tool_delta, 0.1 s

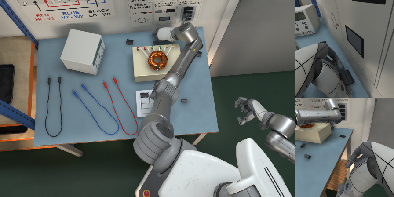R 384 1290 334, -58 82 -4, -7 0 100, 27, tips 15 21 122, 17 81 123, 7 47 80, -11 43 71. L 58 1376 799, 1 91 40, 100 0 -2, 28, tips 15 -20 122, 16 -82 123, 7 -47 80, -11 -43 71. Base. Camera 1382, -2 95 30, 100 2 0

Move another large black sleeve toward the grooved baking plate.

R500500500500500500499t500500500i500499500m500500500r500500499 L498500502500500500501t500500500i500501500m500500500r500499500 B500500500
